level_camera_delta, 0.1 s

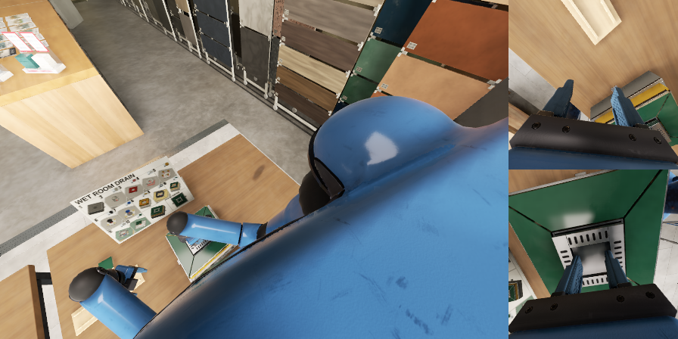R -260 813 163, 0 100 0, 66 0 -75, 39. L -444 770 -8, 0 100 0, 15 0 99, 66. Base. Camera 942, 0 84 54, 100 0 0

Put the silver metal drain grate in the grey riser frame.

R501504500500500500503 L500500500500500500501 B500500500
